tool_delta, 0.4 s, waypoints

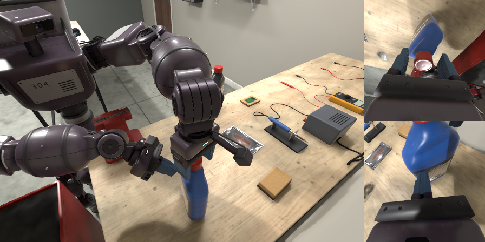R -42 430 278, 85 50 -16, -18 0 -98, 0. L 20 345 244, 0 100 0, -73 0 -68, 66. Camera 563, -2 66 75, 100 3 0

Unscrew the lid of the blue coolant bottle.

R499500501500500500500 L500500501500500500458
